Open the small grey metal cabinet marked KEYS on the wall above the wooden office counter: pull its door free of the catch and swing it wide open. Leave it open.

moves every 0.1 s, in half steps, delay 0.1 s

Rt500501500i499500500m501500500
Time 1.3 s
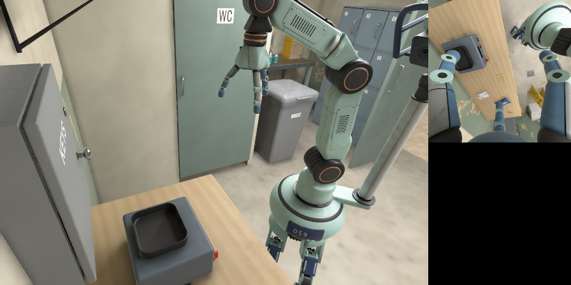C532 R528561424500600500595500468142t500418647i571541647m429541647e602543435

R487502496496502503500t500503501i496498501m504498501
R468504490491508508500t500509503i488493504m512493504
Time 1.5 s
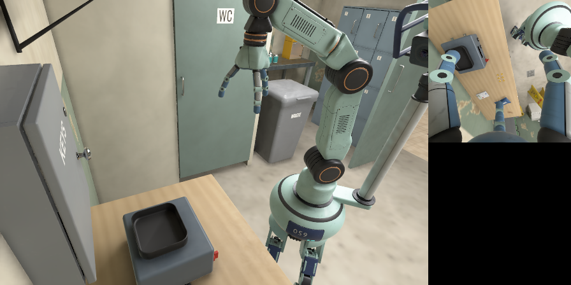C532 R528561423500600500595500468142t500419647i570541647m430541647e602543435

R446510483484512513500t500504500i496498500m503498500
R429514478479516518500t500504499i497498499m502498499
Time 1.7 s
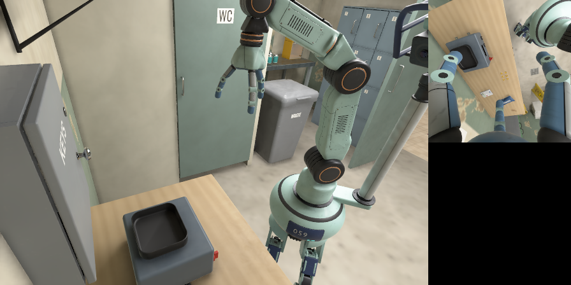C532 R521562421494600493593503463131t500425649i563536649m437536649e600543435

R422514473475518519500t500505498i502501498
R420514472473518519500t500503499i499499498m502499498
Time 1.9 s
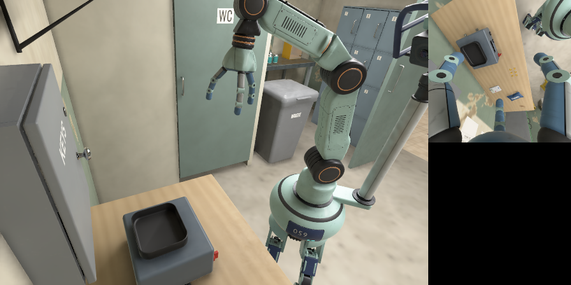C532 R515564419489599488591505458132t500425647i563537648m436537648e598543435

R417514470473518519500t500506500i499499500m502500500
R415516469471518519500t500509502i484491502m515492502
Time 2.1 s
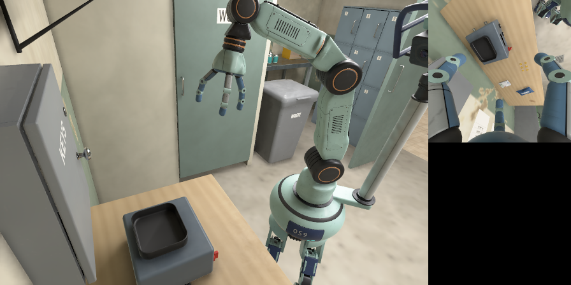C532 R506565416481596479587506451129t500428647i563536647m437536647e595544435

R413516471469518520500t500503500i496498500m504498500
R416512473471518518500t500505500i498499500m502499500
